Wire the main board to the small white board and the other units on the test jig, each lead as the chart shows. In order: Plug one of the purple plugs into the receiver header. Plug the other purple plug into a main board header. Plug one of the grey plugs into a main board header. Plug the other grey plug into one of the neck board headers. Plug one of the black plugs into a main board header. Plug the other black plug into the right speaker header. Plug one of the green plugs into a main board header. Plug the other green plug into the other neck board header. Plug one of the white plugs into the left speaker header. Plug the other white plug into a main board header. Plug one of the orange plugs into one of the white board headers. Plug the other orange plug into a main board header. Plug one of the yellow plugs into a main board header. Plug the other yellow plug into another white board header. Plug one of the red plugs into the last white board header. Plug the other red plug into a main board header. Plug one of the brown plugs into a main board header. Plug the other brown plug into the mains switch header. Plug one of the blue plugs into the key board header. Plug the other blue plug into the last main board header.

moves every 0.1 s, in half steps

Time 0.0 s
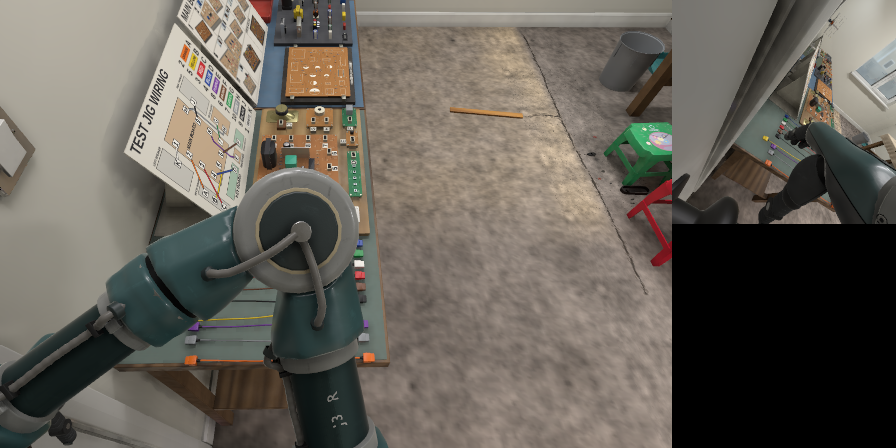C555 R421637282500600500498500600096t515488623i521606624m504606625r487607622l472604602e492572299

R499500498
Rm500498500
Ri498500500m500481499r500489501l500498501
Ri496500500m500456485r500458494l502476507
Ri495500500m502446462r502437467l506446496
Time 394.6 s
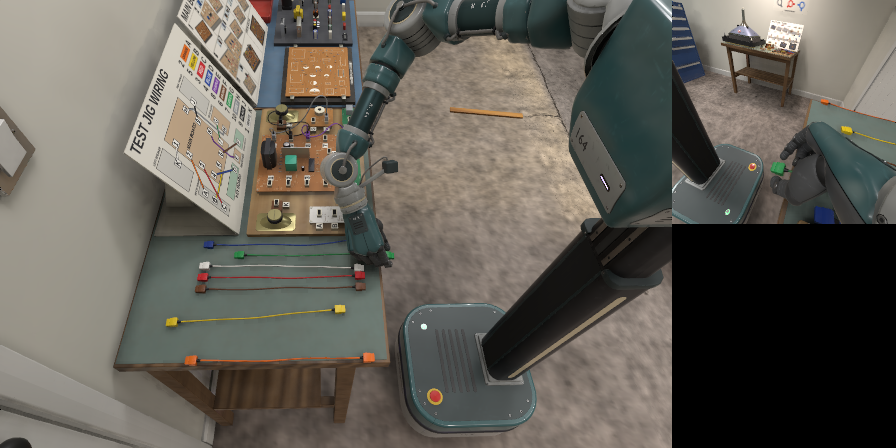C555 R532694364548588498504496400015t515526624i515568625m507543574r490540566l479539560e542606442

hold
hold
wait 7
R500500500
R498500501
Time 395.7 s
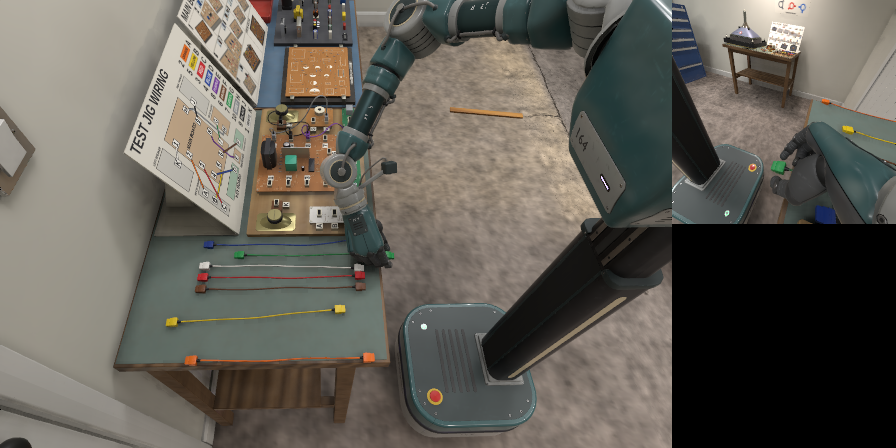C555 R531694364548587498504496400015t515526624i515568625m507543574r490540566l479539560e542606442

R498500501
hold
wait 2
Rt500504500i500496500
hold
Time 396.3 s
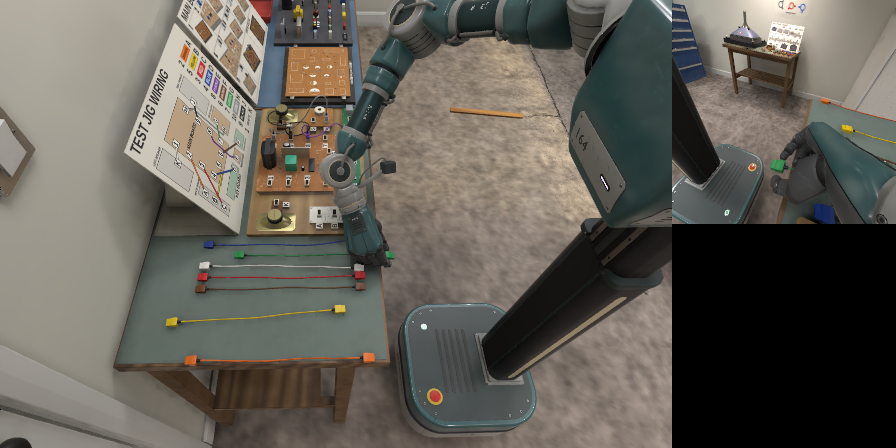C555 R531694364548587498504496400012t515528624i515566625m507543574r490540566l479539560e542606442

Rt500504500i500496500
Rt500504500i500496500
Ri500496500
Rt500503500i500495500
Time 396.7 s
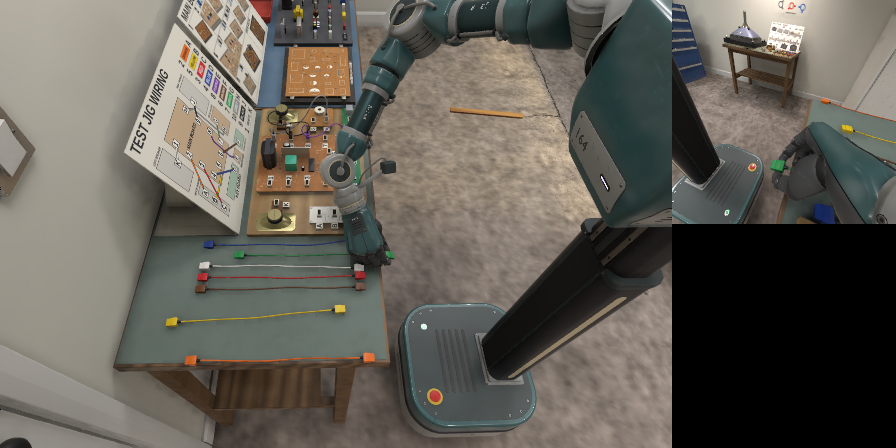C555 R531694364548587498504496400006t515532624i515561626m507543574r490540566l479539560e542606442

Rt500504500i501495500
Rt500502499i500497499
Rt501507498i501494498m500500498r500500498l500500498
Rt501510497i501491497m500500497r500500497
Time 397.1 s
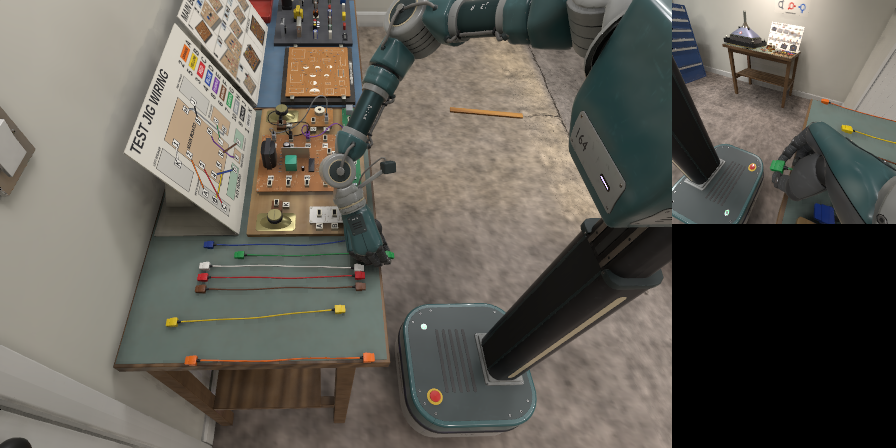C555 R531694364548587498504496400004t515532624i516560625m507544573r490540565l479539559e542606442

Rm500500497r500500497l501500497
Rt501510497i502490497m500500497r500500497
Rm500500497r500500497l501501497
Rm500500497r500500497
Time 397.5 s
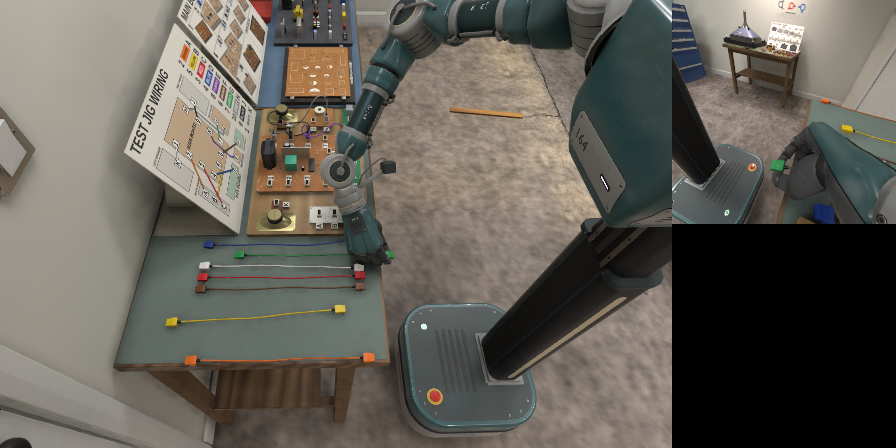C555 R531694364548587498504496400003t515533624i516559626m507544569r490540561l479540555e542606442

Rm500500497r500500497l500500498
Rt502514496i502485495m500500497r500501497l500500498
Rt502517494i503482493m500500497l500500498
Rt502518494m500500497r500501498l500501498
Rt502519494m500500497r500501498
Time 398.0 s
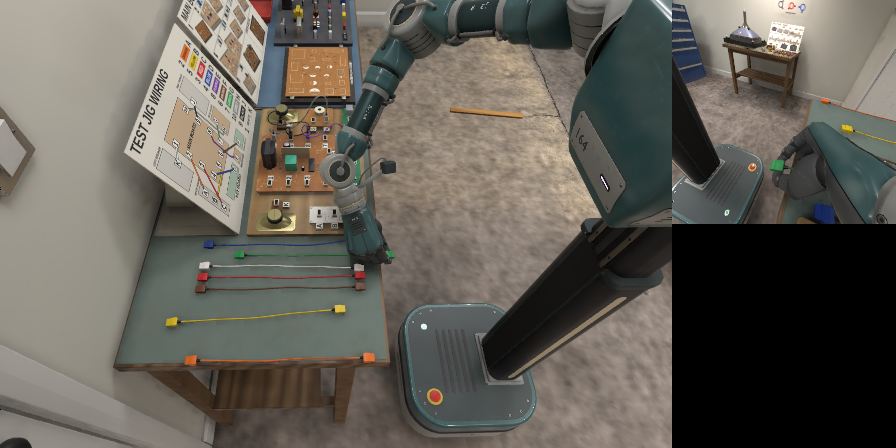C555 R531694364548587498504496400003t515534624i517559625m507544565r490541558l479540552e542606442

Rm500501498l500501499
hold
Rt503518494i501482493r499501499l500501499
hold
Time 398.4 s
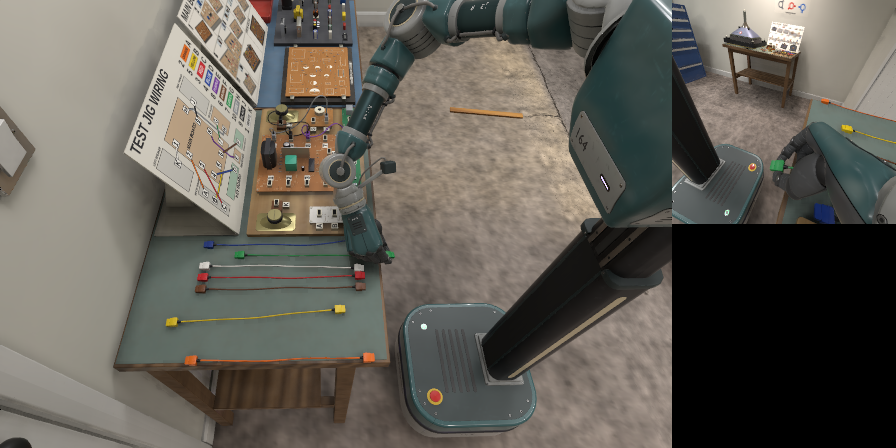C555 R531694364548587498504496400003t515534624i517559625m507545563r490542556l478541551e542606442

hold
hold
R501492497
R499484498501500502500
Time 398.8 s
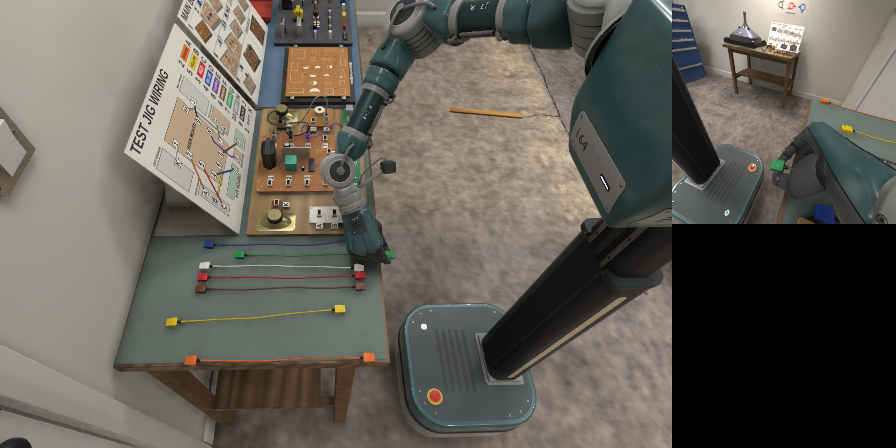C555 R531694364548587498504496400003t515534624i516559625m507545563r490542556l478542551e542606442

R495476499502502503500
R494468497504502502500
R490460499503502505500
R488452500501500506500
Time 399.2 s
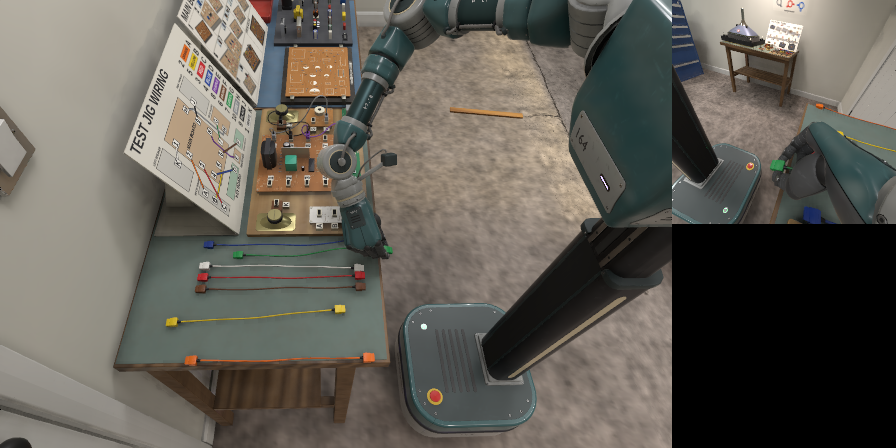C555 R529687364546589499503498400003t515534624i516559625m507545563r490542556l478542551e541601444

R486444499501500506500
R481440499502502508500
R476434498503502510500
R470426496502502511500
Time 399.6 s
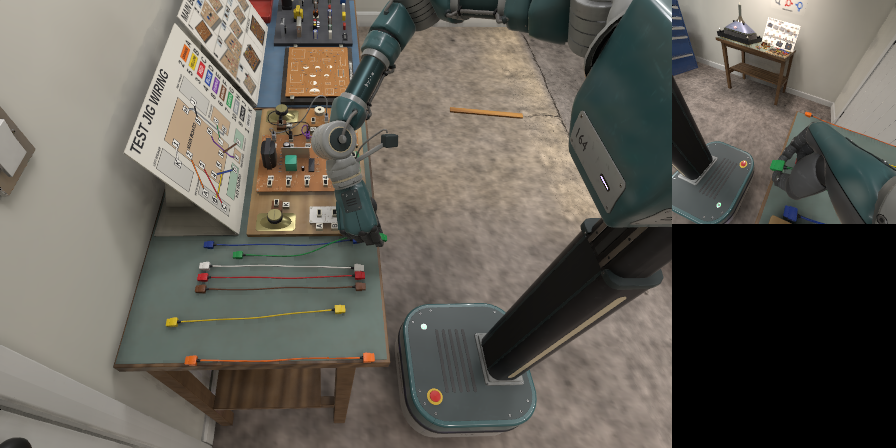C555 R524674364540592500502499400003t515534624i516559625m507545563r490542556l478542551e541593448

R465424495502500511500
R462424494500500512500
R460426495500500512500
R461428497500500512500
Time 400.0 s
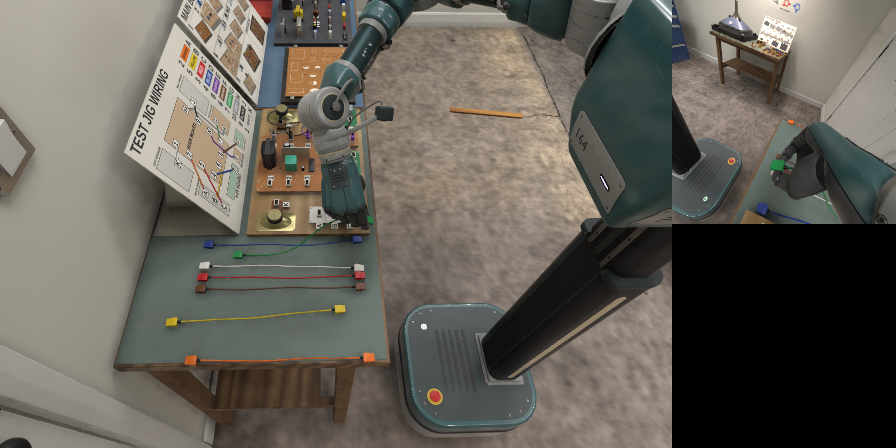C555 R515658364532595500502500400003t515534624i516559625m507545563r490542556l478542551e541585450

R457432497500500512500
R451436498500500512500
R448440498502500511500
R447442496502500511500e485470490
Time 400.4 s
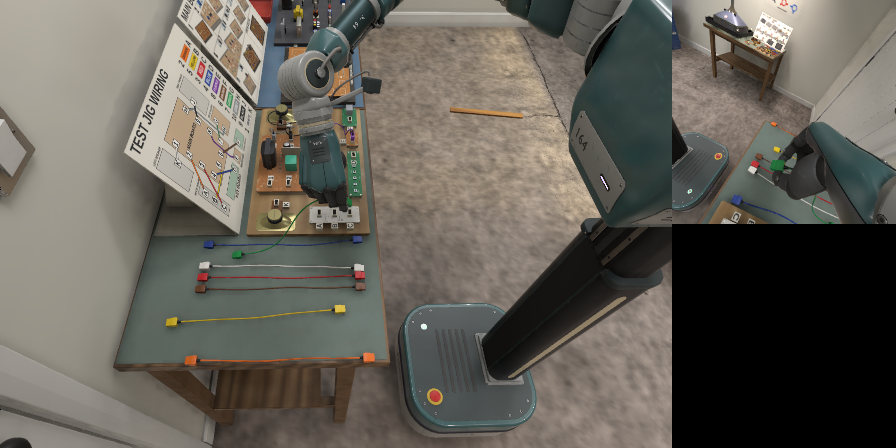C555 R504644364523597500502500400003t515534624i516559625m507545563r490542556l478542551e539579449

R447444496499500510500
R442446496499500510500
R440448496500500512500
R439448494501500513500
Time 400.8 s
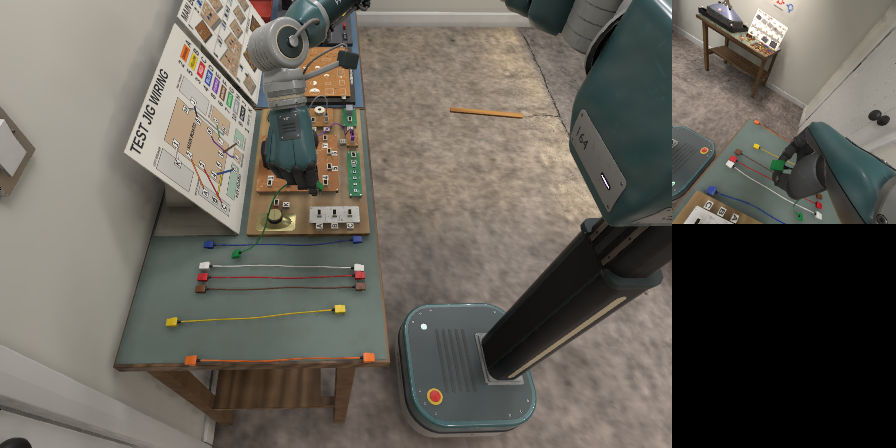C555 R491632364516599500502499400003t515534624i516559625m507545563r490542556l478542551e535574446

R440446496501500513500
R445448497501500513500
R453448499500500516500
R464448502500500516500
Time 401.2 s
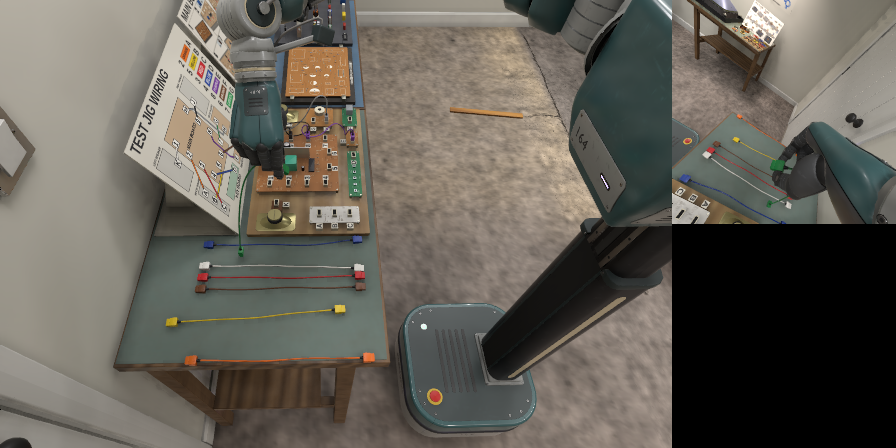C555 R478621363505600500502500400003t515534624i516559625m507545563r490542556l478542551e531570442

R478450506500500516500
R491454508501500518500
R505458513499500519500
R519460517498500517500
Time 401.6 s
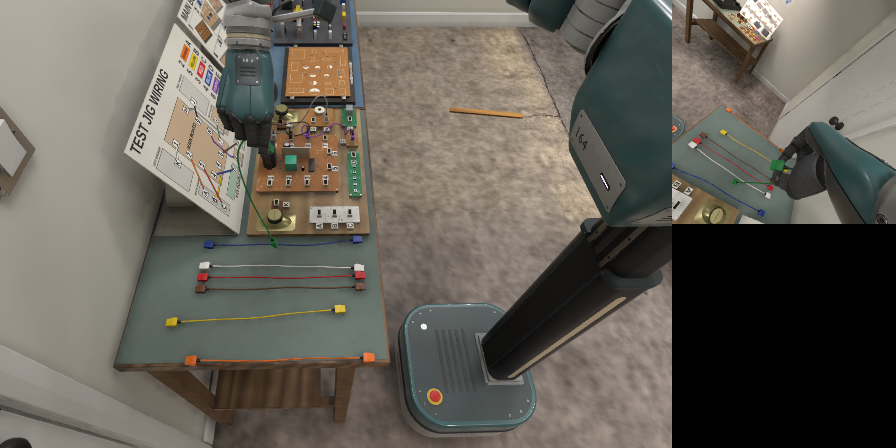C555 R474611366492600500502500400003t515534624i516559625m507545563r490542556l478542551e534565445

R533464525500500516500
R543466531500500516500
R553472536500500516500
R562480540500500516500
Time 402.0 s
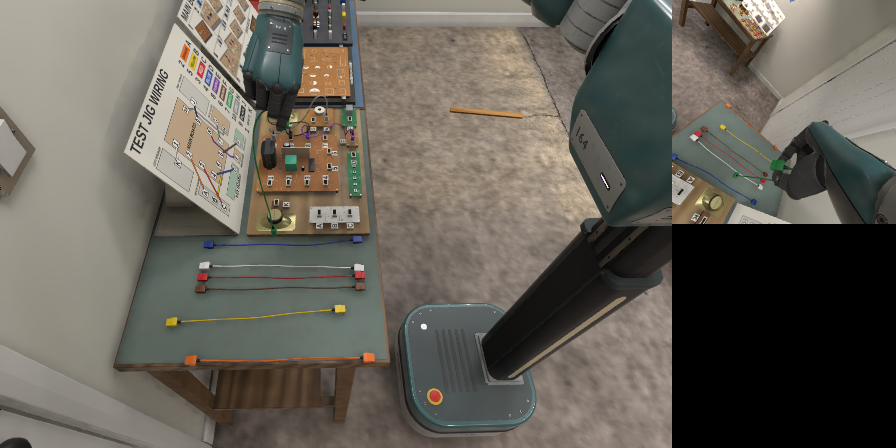C555 R482604373480598500502500400003t515534624i516559625m507545563r490542556l478542551e545564455

R569486543499500514500
R570488545501500513500
R569490548501500513500
R568490546500500512500
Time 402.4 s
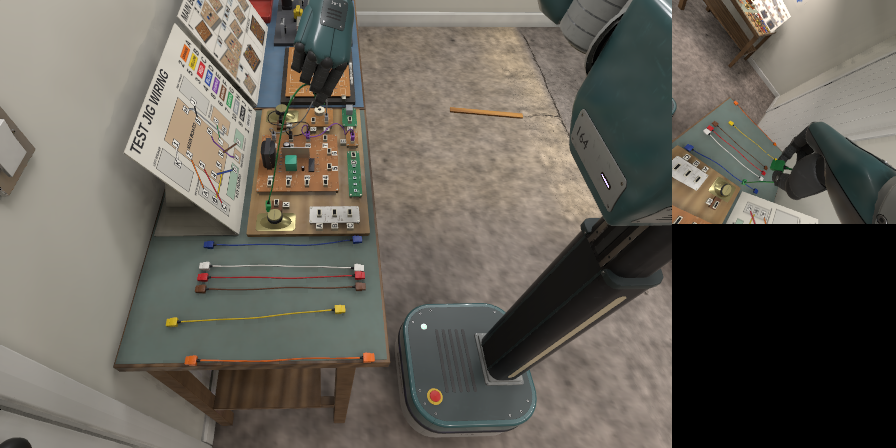C555 R497601383468595500502500400003t515534624i516559625m507545563r490542556l478542551e564565465

R566490550499500510500
R562490552500498512500
R562492555502498511500
R561492557501500509500
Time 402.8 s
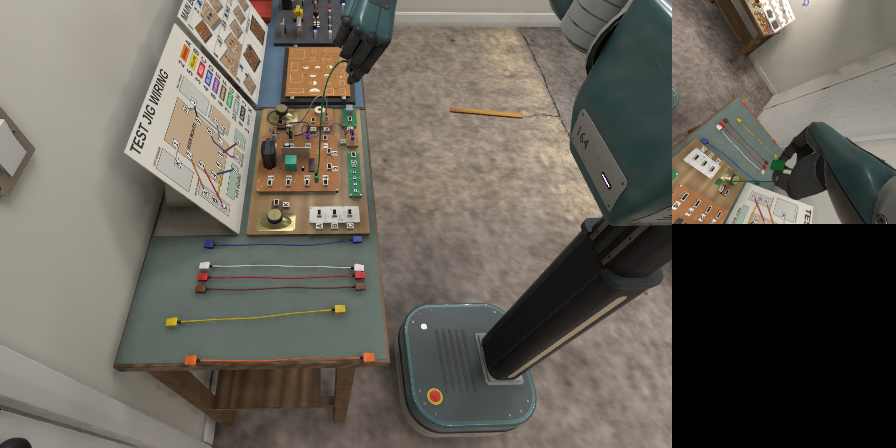C555 R510599395460592499502500400003t515534624i516559625m507545563r490542556l478542551e586568471

R557492559501500509500e609524504
R554494561501500509500
R552498562501500509500e606528487
R553502564501500509500
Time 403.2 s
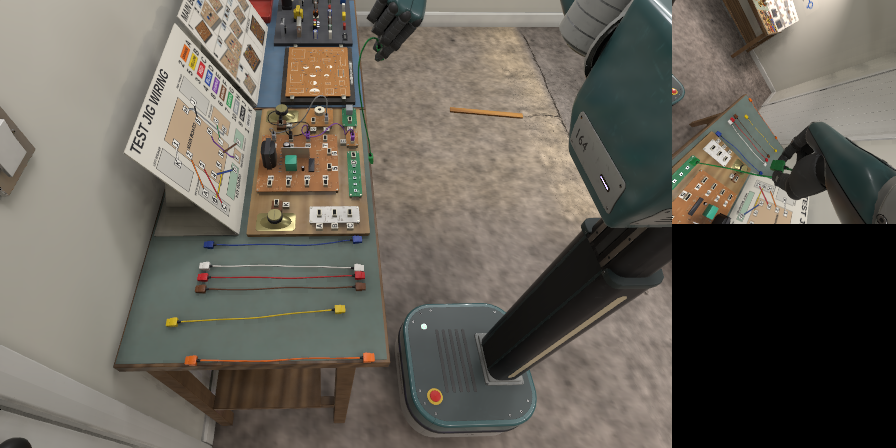C555 R522597409453588499502500400003t515534624i516559625m507545563r490542556l478542551e610573470

R549508562499500510500
R545512562501500509500
R542514561501500509500e580532467
R542520561501500509500
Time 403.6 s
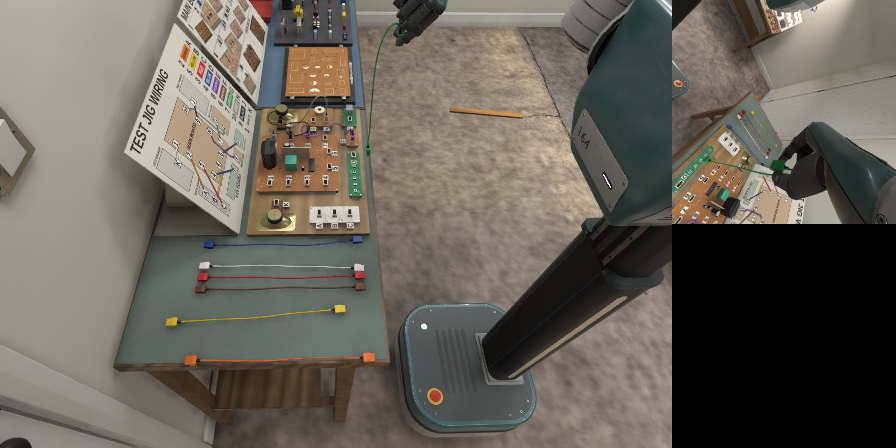C555 R532600423446584499502500400003t515534624i516559625m507545563r490542556l478542551e630579464

R540528558501500509500
R537536552502500511500e560530461
R530546547502500511500
R522554543499500510500
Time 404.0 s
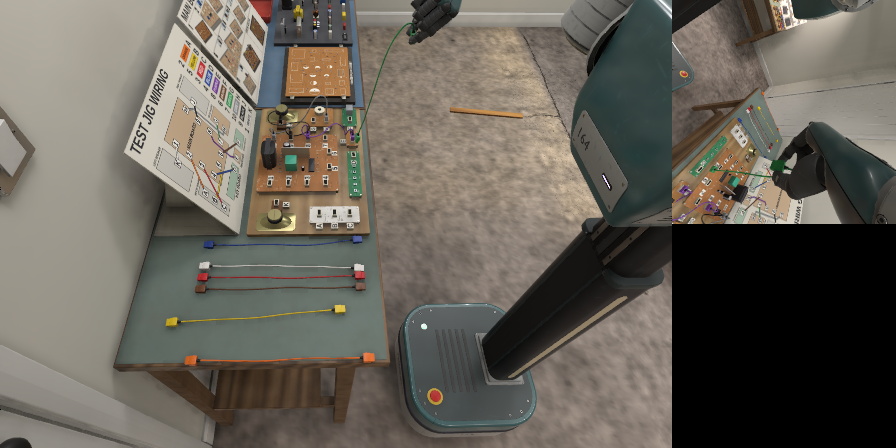C555 R540607435439579499502500400003t515534624i516559625m507545563r490542556l478542551e643586455

R517562534501500509500e531528470
R513566527501500509500
R509562520501502509500
R506558515501502506500e514524480
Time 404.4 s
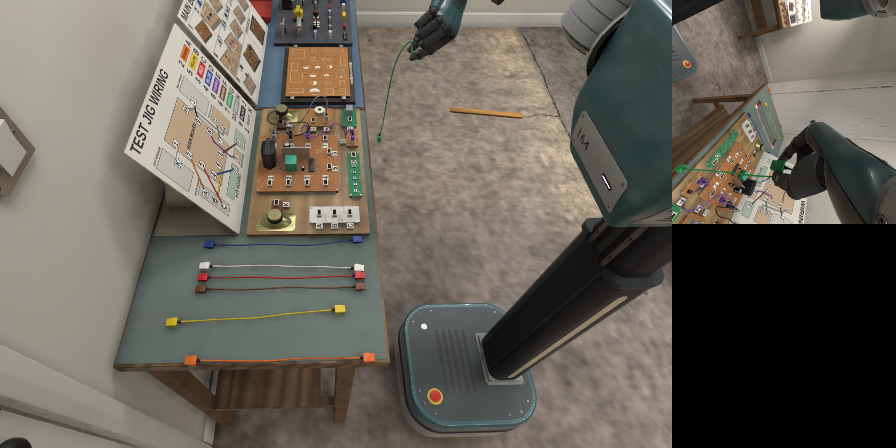C555 R543621442433575498502499400003t515534624i516559625m507545563r490542556l478542551e649591449

R502554508501500506500
R499550503500500504500e504504495
R498542501500500504500e502482503
R497534499e500476507
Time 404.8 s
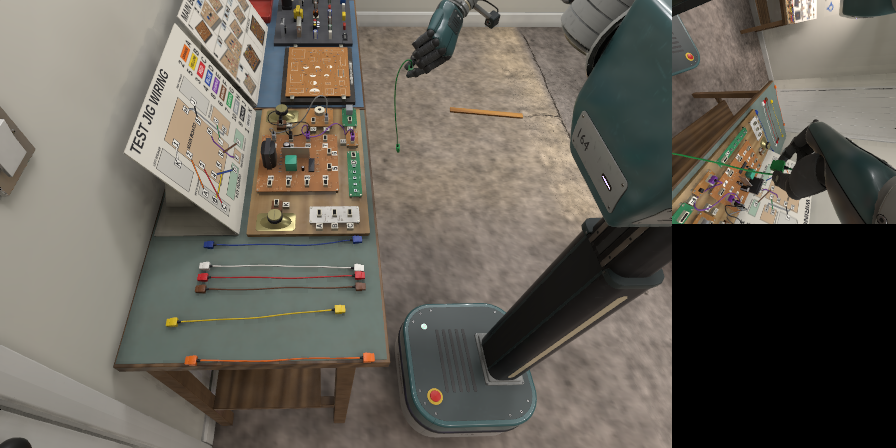C555 R543632444430572498502500400003t515534624i516559625m507545563r490542556l478542551e651592447

R496526498501500502500e498480508
R496518498
R498508497e498494504
hold
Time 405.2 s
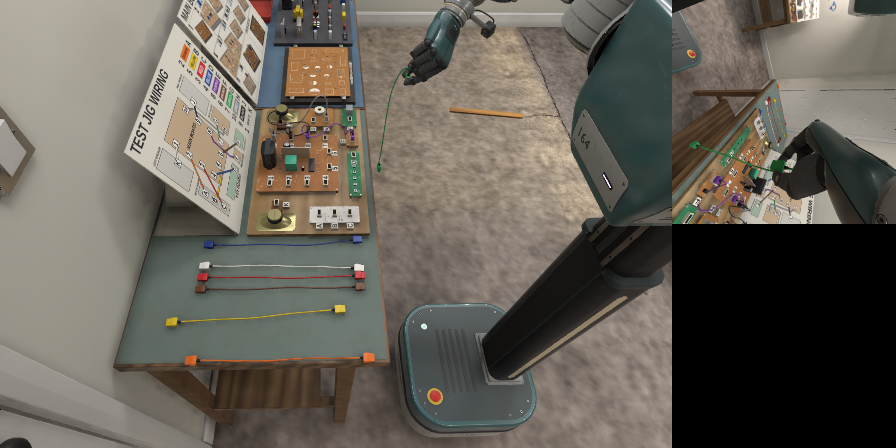C555 R543636444430571499502500400003t515534624i516559625m507545563r490542556l478542551e651589449

hold
R499500498
hold
hold
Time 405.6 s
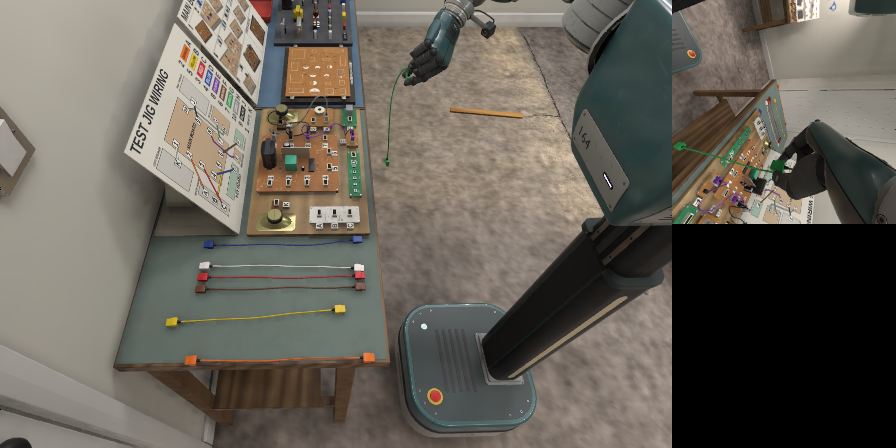C555 R543636444430571499502500400003t515534624i516559625m507545563r490542556l478542551e651589449

hold
hold
hold
hold
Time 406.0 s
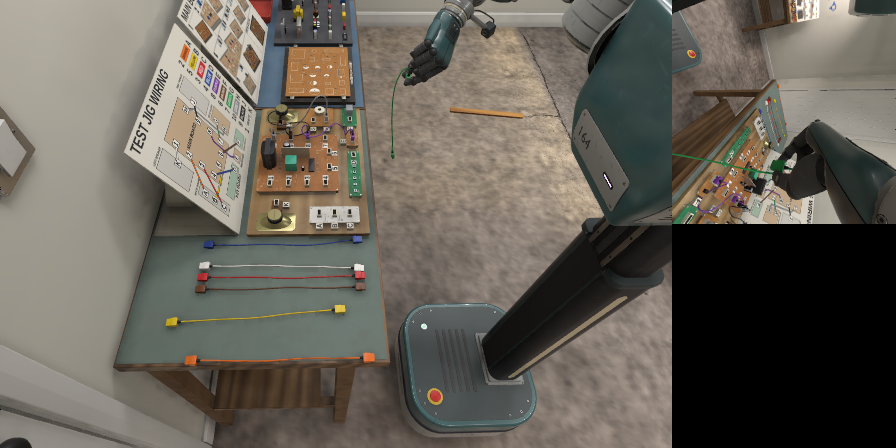C555 R543636444430571499502500400003t515534624i516559625m507545563r490542556l478542551e651589449

hold
hold
hold
hold
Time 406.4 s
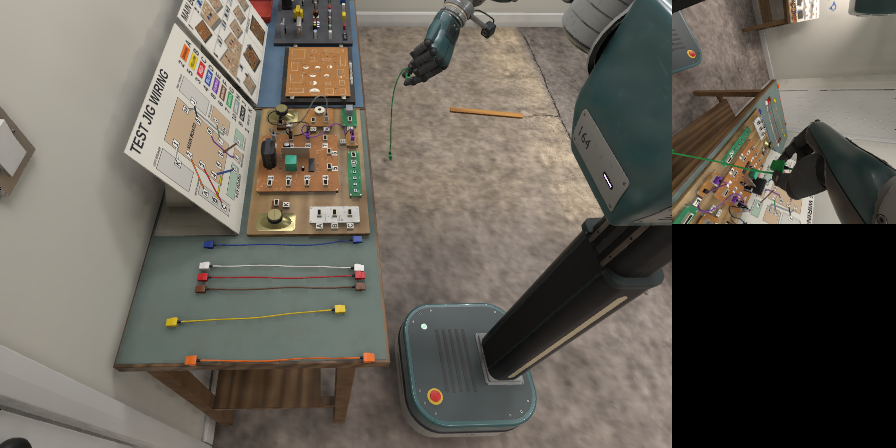C555 R543636444430571499502500400003t515534624i516559625m507545563r490542556l478542551e651589449

hold
hold
hold
hold
